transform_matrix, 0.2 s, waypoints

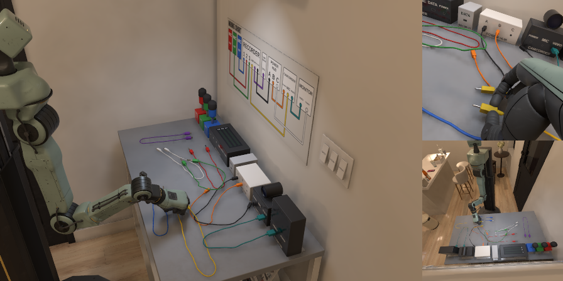R 505 84 817, -6 34 -94, 98 18 0, 0, tips 22 42 128, 26 68 130, 8 53 76, -14 51 67. Base. Camera 612 -1149 1894, 3 85 -52, 100 -4 -1
matrix: -0.175 0.983 -0.058 0.505 0.924 0.184 0.336 0.084 0.341 0.005 -0.940 0.817; gripper: 0.000; thumb: 0.022 0.042 0.128; index: 0.026 0.068 0.130; middle: 0.008 0.053 0.076; ring: -0.014 0.051 0.067
base: 0.000 0.000 0.000

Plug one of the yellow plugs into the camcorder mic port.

matrix: -0.175 0.983 -0.060 0.515 0.923 0.185 0.336 0.083 0.342 0.003 -0.940 0.867; thumb: 0.025 0.055 0.121; index: 0.027 0.055 0.122; middle: 0.008 0.053 0.077
base: 0.000 0.000 -0.001
